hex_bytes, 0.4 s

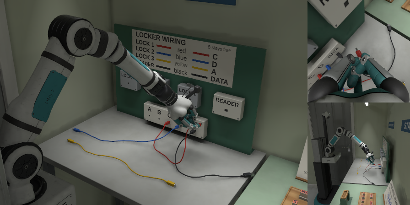R 177 636 1213, 68 72 16, -52 63 -58, 16, tips 0 20 121, -21 6 82, 11 9 142, -11 9 143, 11 13 101. Base. Camera 788, 1 41 91, 100 -1 0

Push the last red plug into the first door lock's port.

49F6955138F075F401FE7800800800800800800800800800800800800800800800800800800
